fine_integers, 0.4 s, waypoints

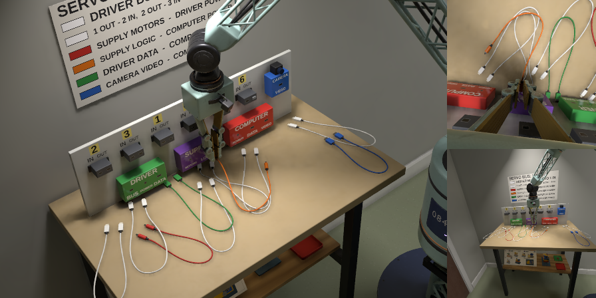R 609 -479 75, 0 -3 -100, 100 0 0, 10. Base. Camera 1314 684 1198, -41 -65 -64, -81 59 -8
60925,-47867,7543,22018,22084,-332,952,0,0,0

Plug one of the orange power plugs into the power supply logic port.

61105,-48218,7517,22015,22084,-366,0,-2,-1,0
